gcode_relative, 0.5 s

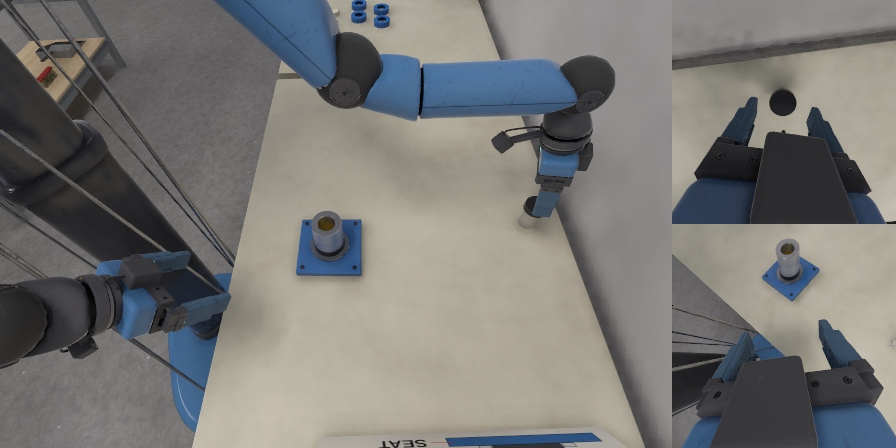R 237 24 172, 4 70 -71, 100 -5 0, 94. L 562 547 99, 16 6 -98, 34 -94 0, 72. Base. Camera 558 10 634, -40 39 -83, 76 64 -7

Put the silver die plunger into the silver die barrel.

T2 G91 G1 X1.8 Y0.2 Z-32.3
